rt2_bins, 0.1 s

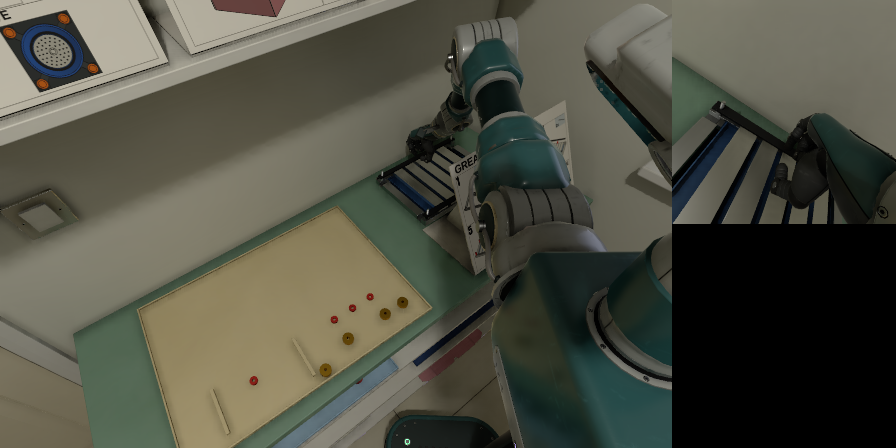R 86 -778 917, -2 4 -100, 57 -82 -5, 9, tips 17 30 106, 17 65 108, 6 43 74, -10 40 66, -21 39 59. Base. Camera 259 112 1649, 8 -65 -76, -100 -4 -7

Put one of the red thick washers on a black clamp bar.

0 134 136 126 131 130 127 230 128 128 128 128 128 128 128 128 128 128 128 128 128 128 128 128 128 128
